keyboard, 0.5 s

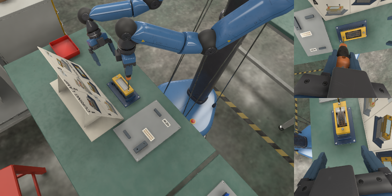R -163 872 703, 37 82 -44, -76 1 -65, 92. L -44 744 548, 0 100 -1, -26 1 96, 31. Base. Camera 1824, 5 88 48, 100 -5 0

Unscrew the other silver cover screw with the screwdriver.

L> s2 e46 x30
